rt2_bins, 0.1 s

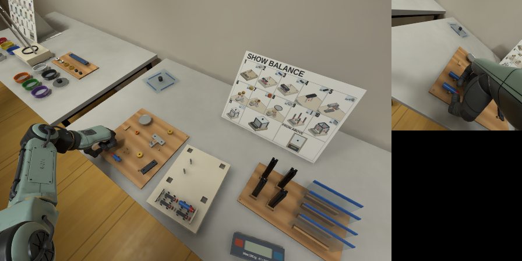R 279 630 12, 0 0 -100, 96 29 0, 11, tips 22 35 128, 23 78 131, 8 53 90, -13 48 80. Base. Camera 347 68 661, 34 50 -79, 80 -60 -3

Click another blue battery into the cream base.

0 128 128 127 128 128 128 231 128 128 128 128 128 128 128 128 128 128 128 128 128 128 128
